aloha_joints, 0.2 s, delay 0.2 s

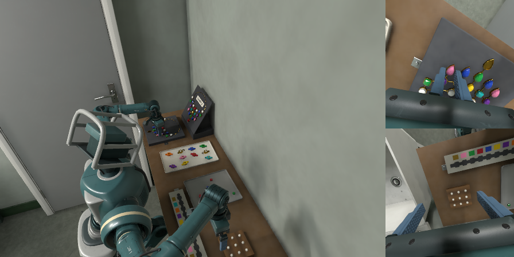R joints -10 123 29 112 -53 92 -145, 353 -326 237, 0 0 -100, 0 100 0, 110. L joints 75 103 -78 107 -87 86 -160, 303 534 39, 1 0 -100, -28 96 -1, 19. Torso joints 256. Base. Camera 157 -792 1124, 21 75 -63, 95 -31 -5
[1.302, 1.798, -1.366, 1.862, -1.526, 1.492, -2.787, 0.17, -0.172, 2.151, 0.515, 1.962, -0.930, 1.602, -2.537, 1.00, 0.256, 0.000, 0.000, 0.000]

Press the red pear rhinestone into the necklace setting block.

[1.318, 1.782, -1.297, 1.930, -1.511, 1.568, -2.654, 0.21, -0.172, 2.151, 0.515, 1.962, -0.930, 1.602, -2.537, 1.00, 0.256, 0.000, 0.000, 0.000]
